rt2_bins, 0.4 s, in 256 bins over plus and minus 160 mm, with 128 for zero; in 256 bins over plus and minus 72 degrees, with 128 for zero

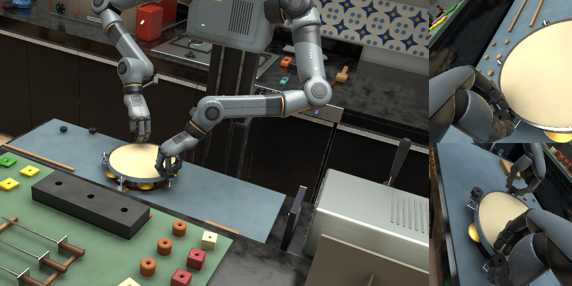R 361 -175 81, -1 0 -100, 75 66 -1, 28, tips 16 24 123, 25 68 124, 6 69 124, -13 42 57. L 513 -4 78, 0 2 -100, -73 68 1, 17, tips 17 -29 123, 25 -62 124, 6 -64 124, -13 -40 63. Base. Camera 1590 372 815, -85 -20 -48, -30 94 14

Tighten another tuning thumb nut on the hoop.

0 128 125 128 128 128 184 173 129 127 128 128 130 129 128 129 128 128 127 133 126 129 127 128 129 71 248 128 128 128 128 128 128 128 128 128 128 128 126 128 128 128
